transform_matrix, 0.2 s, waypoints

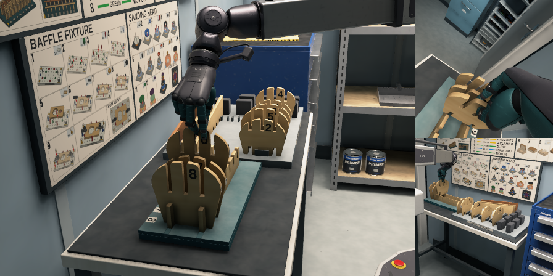R 780 352 198, 1 -2 -100, 21 98 -2, 0, tips 12 41 121, 24 58 122, 4 47 118, -8 28 65, -17 31 56. Base. Camera 625 1204 518, 16 -92 -36, -99 -15 -4
matrix: -0.977 0.211 0.012 0.780 0.210 0.977 -0.022 0.352 -0.017 -0.019 -1.000 0.198; gripper: 0.000; thumb: 0.012 0.041 0.121; index: 0.024 0.058 0.122; middle: 0.004 0.047 0.118; ring: -0.008 0.028 0.065; little: -0.017 0.031 0.056
base: 0.000 0.000 0.000

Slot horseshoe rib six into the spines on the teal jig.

matrix: -0.977 0.211 0.013 0.780 0.211 0.977 -0.022 0.352 -0.017 -0.018 -1.000 0.195; thumb: 0.017 0.059 0.112; index: 0.022 0.049 0.119; middle: 0.005 0.043 0.116; ring: -0.008 0.028 0.064; little: -0.016 0.031 0.057
